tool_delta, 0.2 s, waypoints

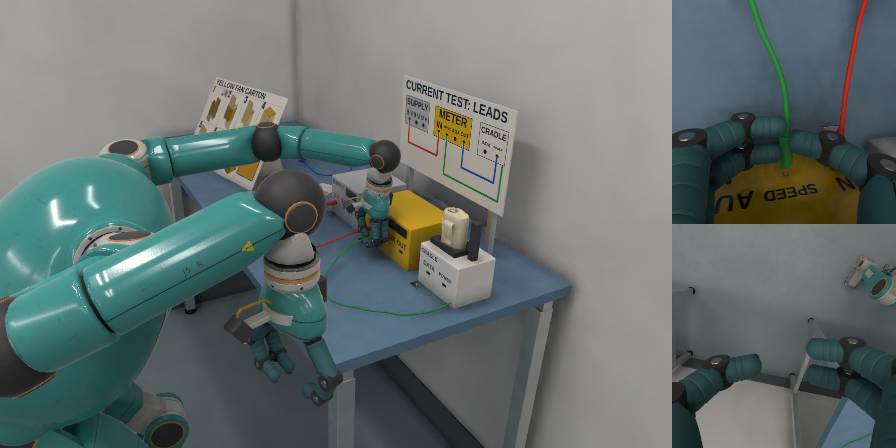R -46 465 523, 0 100 0, -71 0 71, 33, tips 0 -26 130, 12 24 131, -12 24 131. L 80 634 1222, -12 98 18, -43 -21 88, 2, tips 0 12 129, 12 -6 130, -12 -8 130. Base. Camera 668, 0 43 90, 100 -1 0

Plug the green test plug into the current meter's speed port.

R500500500500500500501t500500500i500501500m500501500 L492500499500500500498t500483487i500516490m500516489 B500500500
